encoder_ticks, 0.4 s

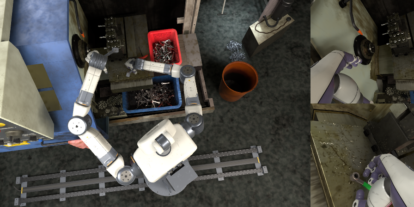R joints 74 35 -84 75 57 -52 37, 705 -180 1016, 0 0 -100, 98 19 0, 17, tips 16 25 106, 17 70 107, 6 44 74, -10 40 66, -22 39 60. L joints 114 10 -72 65 -108 98 -128, 627 12 1433, 0 0 -100, -100 0 0, 96, tips 15 12 123, 21 -106 124, 4 -106 125, -13 -107 122, -28 -104 102. Torso joints 829. Base. Camera -92 92 2565, 29 -16 -94, -58 -82 -4
2891,2445,1093,2898,2698,1455,2468,17,16,25,106,17,70,107,6,44,74,-10,40,66,-22,39,60,3341,2163,1226,2792,814,3164,591,96,15,12,123,21,-106,124,4,-106,125,-13,-107,122,-28,-104,102,829,0,0,2048

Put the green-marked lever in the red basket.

2891,2445,1093,2898,2697,1455,2468,10,17,30,106,17,64,107,6,44,75,-11,40,66,-21,39,60,3341,2163,1226,2792,814,3163,591,96,15,12,123,21,-106,124,4,-106,125,-13,-107,122,-28,-104,102,829,0,0,2048
